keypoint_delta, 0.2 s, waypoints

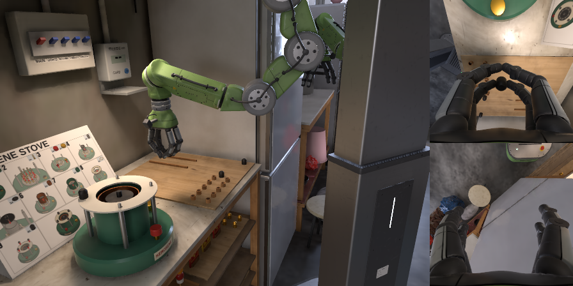R 471 223 1445, 0 100 0, -91 0 -41, 126, tips 18 -74 147, 18 74 147, -18 74 147, -18 -74 147. L -174 357 947, 0 100 1, -90 0 44, 0, tips 19 7 143, 18 -6 142, -18 -16 146, -18 16 146. Base. Camera 542, -1 33 95, 100 4 0

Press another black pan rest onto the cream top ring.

R500500500499500501499500501 L468477410499500499499500499t500497499i500503499m500515494r500485494 B500500500
